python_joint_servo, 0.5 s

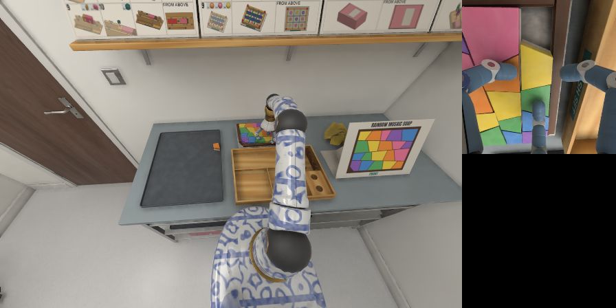R joints 12 61 4 57 -6 65 -158, 654 -112 49, -5 -3 -100, -87 49 3, 55, tips 0 -37 137, 30 18 136, -30 17 136. Torso joints 588. Base. Camera 14 146 744, 61 -4 -79, -6 -100 0
arm.servo_j([0.204, 1.066, 0.068, 0.993, -0.105, 1.129, -2.751])
arm.gripper.move(0.055)
arm.move_thumb(0.000, -0.037, 0.137)
arm.move_index(0.030, 0.018, 0.136)
arm.move_middle(-0.030, 0.017, 0.136)
torso.move(0.588)
base.move(0.000, 0.000, 0.000)

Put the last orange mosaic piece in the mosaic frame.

arm.servo_j([0.170, 1.027, 0.057, 0.999, -0.086, 1.166, -2.639])
arm.move_thumb(0.000, -0.036, 0.137)
arm.move_index(0.031, 0.018, 0.137)
